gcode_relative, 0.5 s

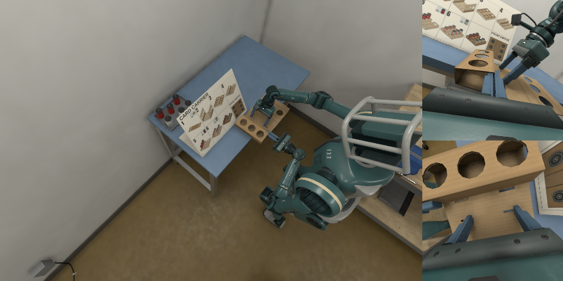R 506 -41 867, -2 31 -95, 100 8 1, 89. L 406 4 889, 100 8 0, 8 -98 16, 2. Base. Camera 220 614 1975, 32 -29 -90, -70 -72 -2

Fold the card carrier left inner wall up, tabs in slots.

T1 G91 G1 X0.0 Y0.0 Z0.0 A0.0 B0.0 C0.0 S89.7
T2 G91 G1 X0.4 Y-3.6 Z-7.4 A7.2 B0.6 C0.3 S0.2
